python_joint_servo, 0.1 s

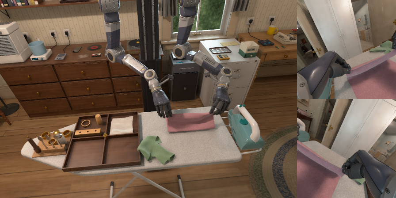R joints -11 -1 -32 77 -59 -28 80, 457 54 976, 39 25 -89, 90 9 42, 0, tips 16 42 124, 23 50 126, 4 46 125, -13 47 121, -28 49 109. L joints 3 2 42 71 71 -65 -76, 460 287 974, 36 -44 -82, -89 8 -44, 0, tips 14 -43 125, 23 -50 126, 4 -52 126, -13 -47 121, -27 -49 110. Torso joints 841. Base. Camera 1123 -77 1649, -77 3 -64, 8 100 -5
right.servo_j([-0.189, -0.024, -0.561, 1.351, -1.029, -0.494, 1.395])
right.gripper.move(0.000)
right.move_thumb(0.016, 0.042, 0.124)
right.move_index(0.023, 0.050, 0.126)
right.move_middle(0.004, 0.046, 0.125)
right.move_ring(-0.013, 0.047, 0.121)
right.move_little(-0.028, 0.049, 0.109)
left.servo_j([0.054, 0.036, 0.725, 1.238, 1.238, -1.142, -1.334])
left.gripper.move(0.000)
left.move_thumb(0.014, -0.043, 0.125)
left.move_index(0.023, -0.050, 0.126)
left.move_middle(0.004, -0.052, 0.126)
left.move_ring(-0.013, -0.047, 0.121)
left.move_little(-0.027, -0.049, 0.110)
torso.move(0.841)
base.move(0.000, 0.000, 0.000)

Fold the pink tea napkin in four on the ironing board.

right.servo_j([-0.196, -0.062, -0.569, 1.341, -1.183, -0.498, 1.529])
right.move_thumb(0.017, 0.059, 0.117)
right.move_index(0.020, 0.038, 0.120)
right.move_middle(0.004, 0.041, 0.122)
right.move_ring(-0.013, 0.048, 0.121)
right.move_little(-0.028, 0.050, 0.109)
left.servo_j([0.063, 0.007, 0.734, 1.227, 1.293, -1.153, -1.397])
left.move_thumb(0.017, -0.066, 0.117)
left.move_index(0.020, -0.040, 0.121)
left.move_middle(0.004, -0.046, 0.123)
left.move_little(-0.028, -0.050, 0.110)
